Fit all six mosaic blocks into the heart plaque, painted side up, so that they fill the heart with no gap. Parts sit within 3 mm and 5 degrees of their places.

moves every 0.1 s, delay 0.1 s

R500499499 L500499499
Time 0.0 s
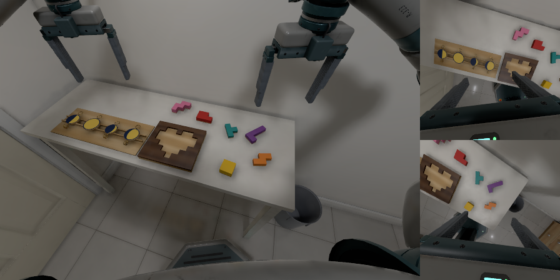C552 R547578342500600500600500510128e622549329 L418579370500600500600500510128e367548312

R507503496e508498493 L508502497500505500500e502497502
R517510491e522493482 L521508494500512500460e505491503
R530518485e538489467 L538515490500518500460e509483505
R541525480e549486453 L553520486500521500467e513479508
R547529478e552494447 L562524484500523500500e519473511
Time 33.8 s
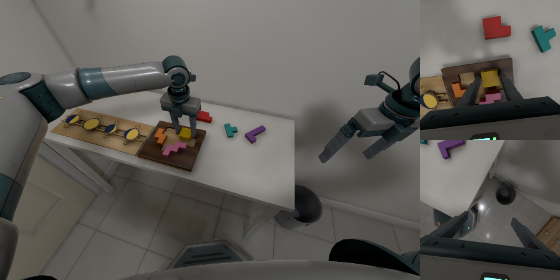C552 R597612320500600500600500510128e662554266 L474637365500600500596500472057e396567331

L510475502500506500500
L521479504500513500500
L535485508500522500500
L546490511500529500532
L554495512500534500500
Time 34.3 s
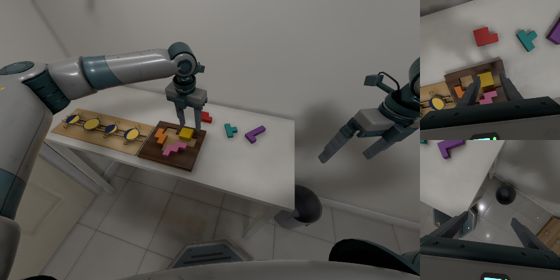C552 R595608317500600500600500510128e660550263 L479625364500600500590500457058e399557330

L558498512500536500500e560497515
L559499512500536500500e560496512
L558500512501536500500
L555504511501536499500
L549509509501536499500
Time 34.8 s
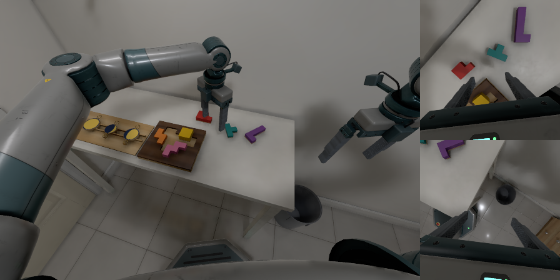C552 R597612320500600500600500510128e662554266 L504629373499600499559500420089e424560339

L538516506501536499500
L526520503501535499500
L515516501501525500500
L507509500501514500500
hold
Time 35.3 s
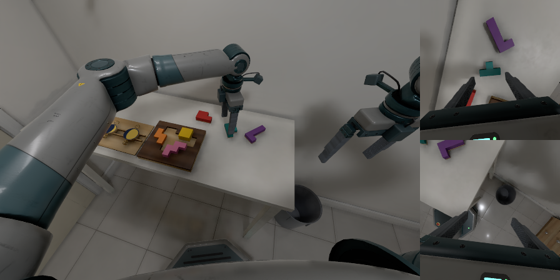C552 R597612320500600500600500510128e662554266 L517635375500600499519500402089e439564339

L500500499
hold
hold
L499503498500501499500
L499508497
L499513497
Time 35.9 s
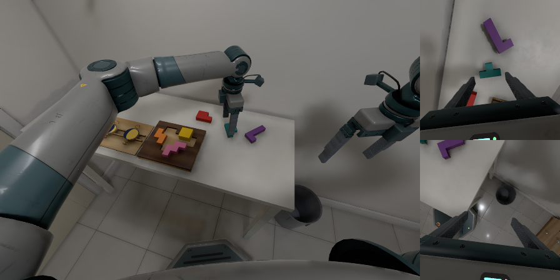C552 R597612320500600500600500510128e662554266 L518636375500600500516500401089e440564339

L499516498
L499515499e503507499
L499513499
L499509499
L499506499
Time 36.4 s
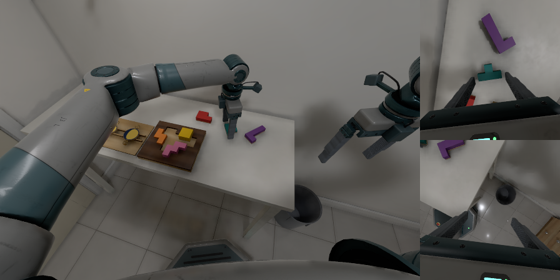C552 R597612320500600500600500510128e662554266 L517642374500600500515500401089e440567339

L499503499
hold
hold
L499499499500500500470
hold
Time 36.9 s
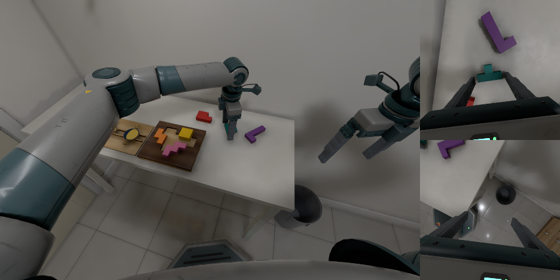C552 R597612320500600500600500510128e662554266 L517644374500600500515500401086e440568339

hold
hold
L499496499
L499492498
L499486498
L499480498
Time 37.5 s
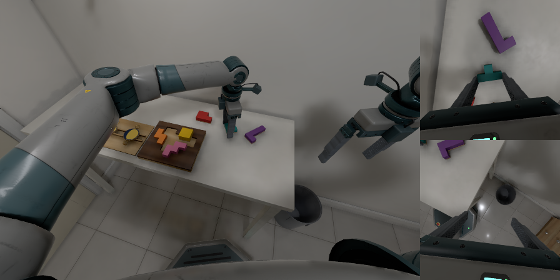C552 R597612320500600500600500510128e662554266 L517643374500600500515500401070e440568339

L499480499
hold
hold
L499497499
L499498499
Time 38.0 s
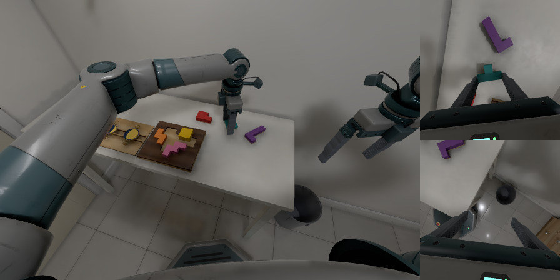C552 R597612320500600500600500510128e662554266 L517637374500600500515500401070e439565339

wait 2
L494488497501502500500
L488479495501504500500
L473474491500506500500
L458477487499508500500e456486498
L444484484499510500500
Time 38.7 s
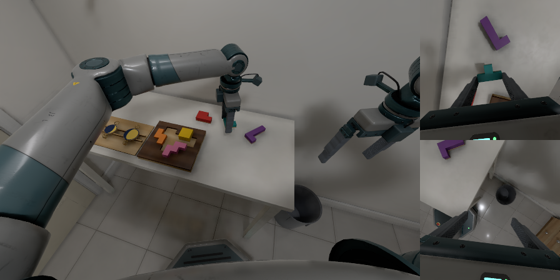C552 R597612320500600500600500510128e662554266 L514633373500600501512501401070e435562339

L438492481499511500500
L435497479499511500500
L435498478499511501500
L434499478500511501500e438499482
L434500478500511501500e439499479
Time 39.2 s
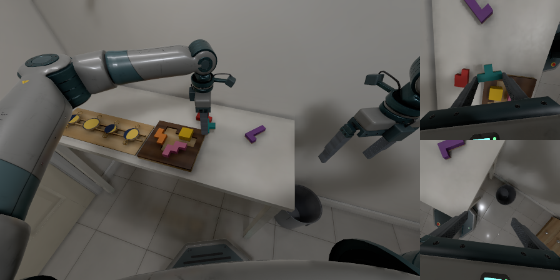C552 R597612320500600500600500510128e662554266 L491629367501600500498500400070e411560336

L434501478499511500500e440498476
L437501478499511500500
L443501480499510500500
L451501483500510500500
L461503487500510501500
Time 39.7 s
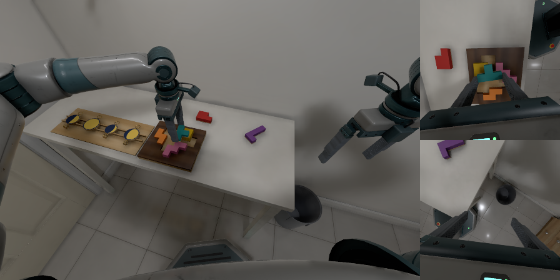C552 R595608317500600500600500510128e660550263 L464625355501600501483501401070e384555323

L471505491500510501500
L482506495
L490505497499504500500
L496504499
L497504499
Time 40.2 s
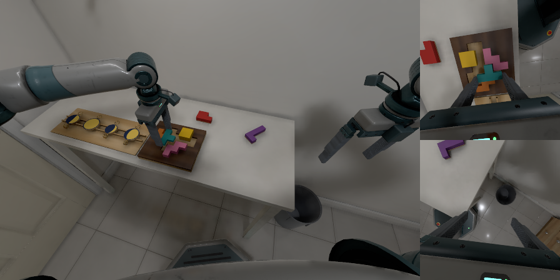C552 R595608317500600500600500510128e660550263 L453627352500600500472500404070e375556317

L498504499
L499503499
L499502500501500500500
hold
hold
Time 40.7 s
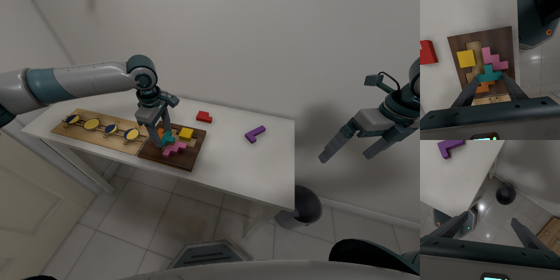C552 R595608317500600500600500510128e660550263 L452628352500600500471500404070e375557317

L499499499
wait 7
L499500499
L498501499
hold
L499502499
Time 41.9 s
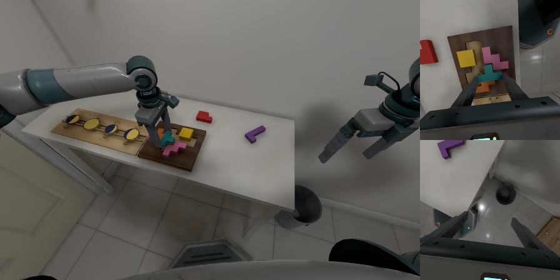C552 R595608317500600500600500510128e660550263 L452629352500600500471500404070e375557317

L499502499
L500503499
L500503499
L500504499
L500504498
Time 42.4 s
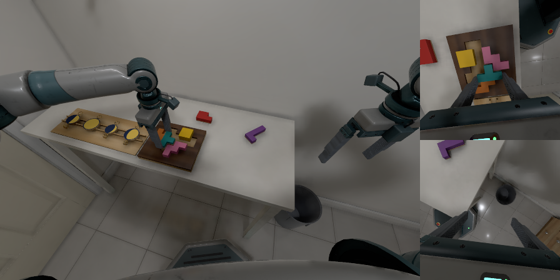C552 R595608317500600500600500510128e660550263 L452630352500600500471500404070e375558317

L500504498
L500505498
L501506499
L500506499
L500505499
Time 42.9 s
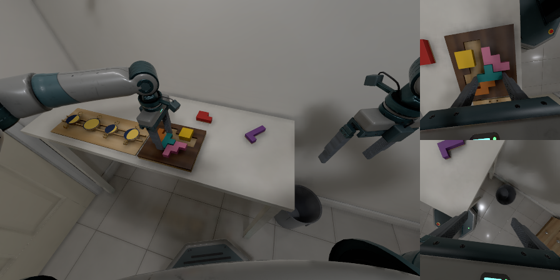C552 R595608317500600500600500510128e660550263 L452632352500600500471500404070e375559317

L499505499
L499505498
hold
hold
hold
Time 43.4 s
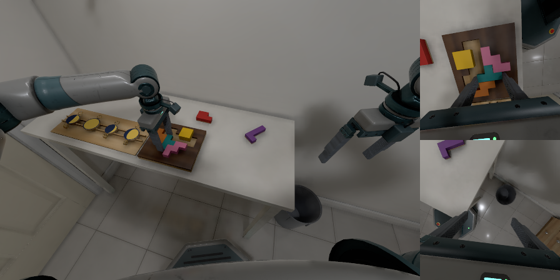C552 R595608317500600500600500510128e660550263 L452635352500600500471500404070e375561317

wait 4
L499500499
L498501500
L497503500
L498503500
L498503499
L499502499500500500514
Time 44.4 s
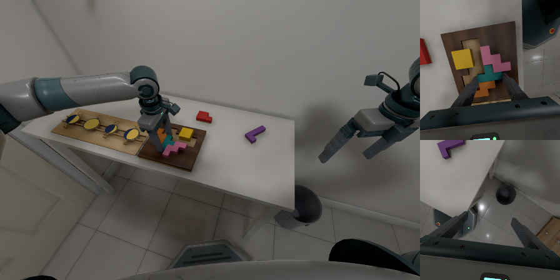C552 R595608317500600500600500510128e660550263 L452636352500600500471500404070e375561316

L499501499500500500511
hold
hold
L499498499
L499491499
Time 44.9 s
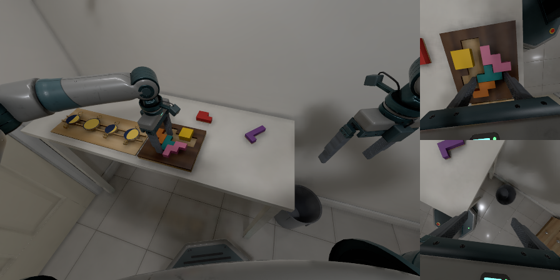C552 R595608317500600500600500510128e660550263 L452636352500600500471500404081e375562316

L500483499
L500476499
L501473498500501500500
L509475499500507500500e509485507
L520479500500515500484e517487512
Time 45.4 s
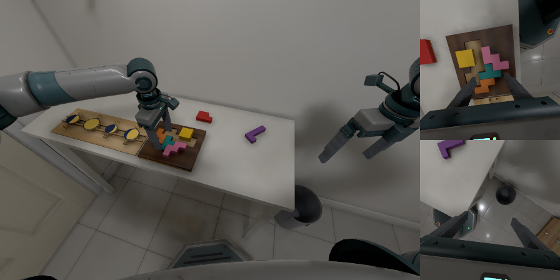C552 R595608317500600500600500510128e660550263 L452629352500600500471500404081e375558317

L533486503500524500500e529489519
L544491504500532500500
L550495505500536500500
L554496506500538500500
L554498506500539500500
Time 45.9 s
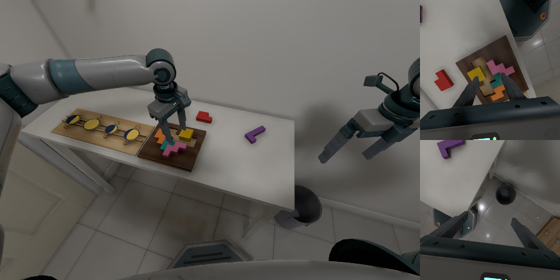C552 R595608317500600500600500510128e660550263 L467625354500600500438500422065e385555323

L554499506501539499500
L555499505501539499500
L556499505501539499500
L558499505501539500500
L558499505500539500500e558498513
